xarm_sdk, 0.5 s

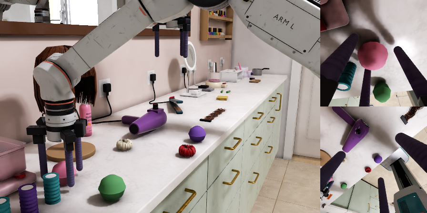R 681 -174 1152, 0 0 -100, 0 -100 0, 116. L 716 369 883, 0 0 -100, 0 -100 0, 84. Camera 181 869 1211, 46 -86 -22, -88 -47 0
right.set_servo_cartesian([680.6, -174.0, 1152.1, 179.9, 0.1, 0.0])
right.set_gripper_position(850)
left.set_servo_cartesian([716.4, 368.9, 883.4, 179.9, 0.2, 0.0])
left.set_gripper_position(615)

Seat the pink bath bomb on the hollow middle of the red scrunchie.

right.set_servo_cartesian([680.8, -174.0, 1151.9, 180.0, 0.1, 0.0])
left.set_servo_cartesian([717.5, 368.5, 893.0, 179.9, 0.2, 0.0])
left.set_gripper_position(410)
